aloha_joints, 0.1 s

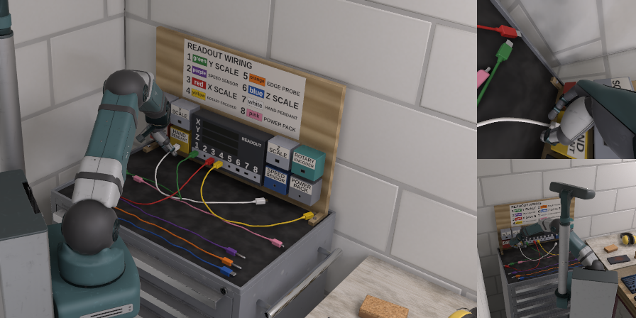R joints -57 51 74 15 -47, 461 602 63, 48 -7 -88, -6 99 -11, 15, tips 12 11 124, 20 43 118, 5 40 64. Torso joints 732. Base. Camera -255 -1235 1118, 41 78 -48, 90 -43 6
[-1.002, 0.892, 1.294, 0.256, -0.821, 0.16, 0.012, 0.011, 0.124, 0.020, 0.043, 0.118, 0.005, 0.040, 0.064, 0.732, 0.000, 0.000, 0.000]

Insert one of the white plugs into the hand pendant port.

[-1.002, 0.884, 1.303, 0.255, -0.821, 0.15, 0.012, 0.012, 0.124, 0.020, 0.043, 0.118, 0.005, 0.040, 0.064, 0.732, 0.000, 0.000, 0.000]
